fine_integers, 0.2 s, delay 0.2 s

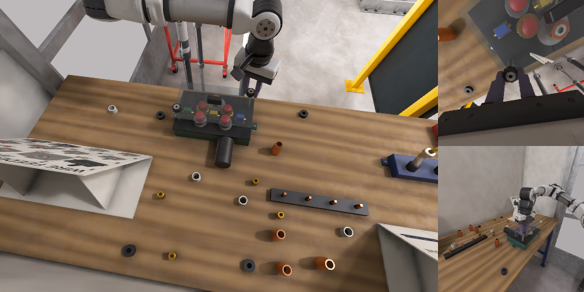R 549 186 122, 0 0 -100, -32 -95 0, 24. Base. Camera 988 155 609, -44 -7 -90, -15 99 0
54867,18596,12227,-30972,5036,83,2449,0,0,0

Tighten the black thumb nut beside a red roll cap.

55329,18541,12221,-26003,17523,56,3548,3,6,-4
